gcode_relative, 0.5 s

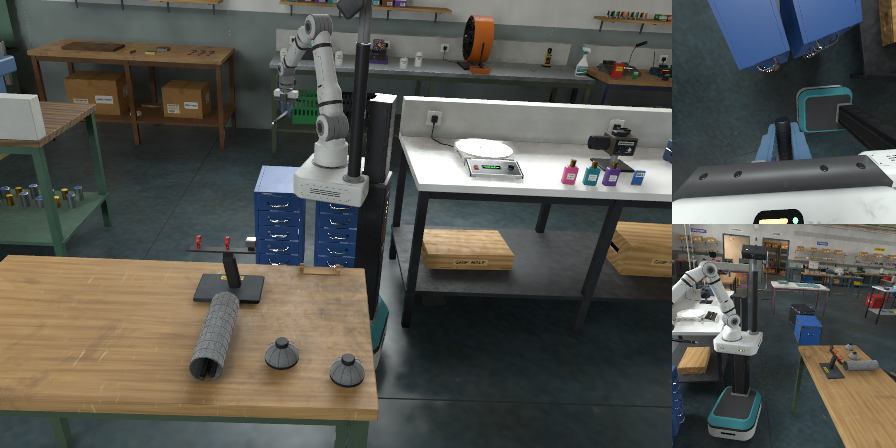R 373 -319 231, 0 0 -100, -100 -1 0, 18. Base. Camera -455 2037 948, 20 -86 -47, -97 -25 5

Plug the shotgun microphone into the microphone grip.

G91 G1 X0.8 Y1.2 Z0.3 A0.0 B0.0 C0.0 S0.1
M100 (base) 99.8 9.8 19.3
